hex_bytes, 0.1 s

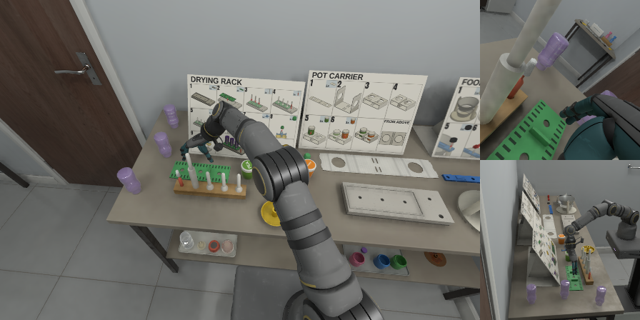R -151 601 509, -1 100 -8, -99 0 13, 81, tips 13 -10 103, 18 89 104, 3 89 105. Base. Head 5 50. Camera 677, 0 77 64, 100 0 0

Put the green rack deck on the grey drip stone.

7F87FE84B800800800000800800800800800800800800800800800800800800
